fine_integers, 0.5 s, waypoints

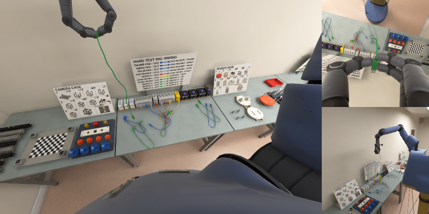R 587 107 735, 0 0 -100, -17 99 0, 7, tips 0 -17 158, 15 11 160, -15 14 160. Base. Head -12 52. Camera 130 -19 875, 60 -13 -79, -21 -98 0
58735,10728,73530,-2649,31297,74,651,0,-1651,15813,1517,1072,16025,-1517,1427,15987,0,0,0,-2085,9072

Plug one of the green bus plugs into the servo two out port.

58761,10710,73531,-2649,31297,71,0,0,-1233,15564,1517,771,15779,-1517,1061,15797,0,8,0,-2079,9071
